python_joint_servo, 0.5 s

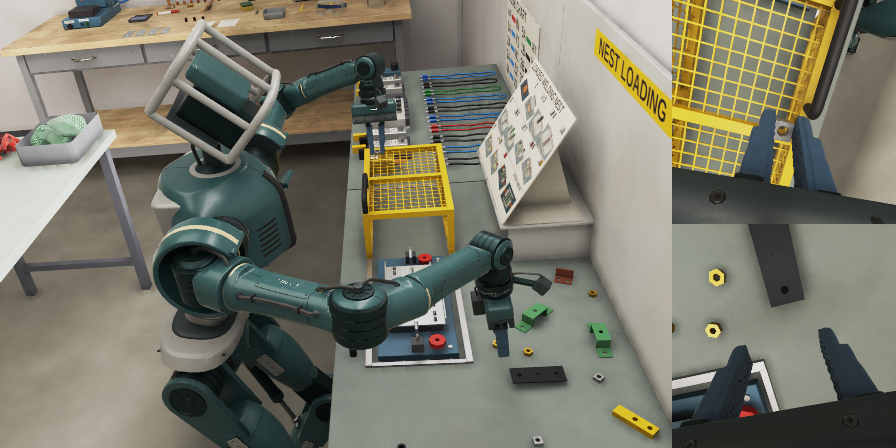R joints 92 26 -98 75 -91 80 -134, 570 -139 104, 11 0 -99, 5 -100 0, 56. L joints 88 96 -64 115 111 -105 -60, 309 415 253, 3 -21 -98, -99 -10 0, 15. Torso joints 380. Base. Camera 455 -1114 986, -15 84 -52, 99 11 -11
right.servo_j([1.603, 0.461, -1.707, 1.311, -1.588, 1.390, -2.335])
right.gripper.move(0.056)
left.servo_j([1.529, 1.668, -1.119, 1.999, 1.946, -1.838, -1.040])
left.gripper.move(0.015)
torso.move(0.380)
base.move(0.000, 0.000, 0.000)

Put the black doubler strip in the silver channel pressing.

right.servo_j([1.608, 0.469, -1.706, 1.328, -1.590, 1.391, -2.325])
left.servo_j([1.532, 1.672, -1.115, 2.004, 1.952, -1.843, -1.045])
left.gripper.move(0.000)
base.move(0.072, 0.000, 0.001)
